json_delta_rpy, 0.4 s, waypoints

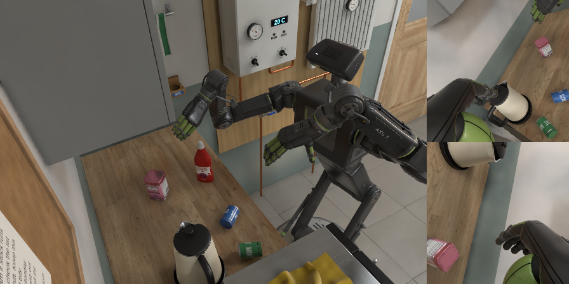R 550 -267 1259, 41 -56 -72, 73 68 -11, 78, tips 15 0 124, 21 93 126, 4 93 125, -13 94 121, -28 95 107. L 470 203 1386, 4 -5 -100, -75 66 -7, 96, tips 15 12 123, 21 -106 124, 4 -106 125, -13 -107 122, -28 -104 102. Base. Camera 977 678 2002, -39 -68 -62, -82 56 -9

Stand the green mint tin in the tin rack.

{"right": {"position": {"x": -46.8, "y": 123.9, "z": -79.7}, "rotation": {"roll": 12.7, "pitch": 4.5, "yaw": 12.5}, "thumb": {"thumb_x": 0.0, "thumb_y": -0.2, "thumb_z": 0.0}, "index": {"index_x": 0.0, "index_y": 0.2, "index_z": 0.0}, "middle": {"middle_x": 0.1, "middle_y": -0.6, "middle_z": 0.0}, "ring": {"ring_x": 0.0, "ring_y": 0.2, "ring_z": 0.0}, "little": {"little_x": 0.1, "little_y": 0.7, "little_z": 0.1}}, "left": {"position": {"x": -0.1, "y": -0.3, "z": 0.0}}}
